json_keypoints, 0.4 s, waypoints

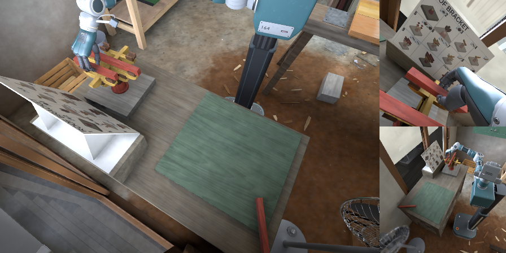R 516 -653 1096, 4 -5 -100, 99 -10 4, 15, tips 14 32 124, 23 62 125, 6 62 125, -10 43 56, -22 42 51. Base. Camera 945 -80 1707, -44 -17 -88, -35 94 0
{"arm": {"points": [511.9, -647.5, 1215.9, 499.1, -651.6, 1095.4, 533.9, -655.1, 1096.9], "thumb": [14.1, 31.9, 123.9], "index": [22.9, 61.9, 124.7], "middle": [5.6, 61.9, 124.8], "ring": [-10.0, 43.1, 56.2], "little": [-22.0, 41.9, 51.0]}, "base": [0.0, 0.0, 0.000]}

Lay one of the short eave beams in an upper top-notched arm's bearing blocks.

{"arm": {"points": [512.2, -649.0, 1209.4, 506.1, -654.1, 1089.2, 526.2, -656.1, 1090.0], "thumb": [15.1, 47.0, 119.0], "index": [22.7, 54.6, 122.8], "middle": [6.0, 54.0, 121.7], "ring": [-10.2, 43.0, 55.9], "little": [-21.5, 41.5, 50.9]}}
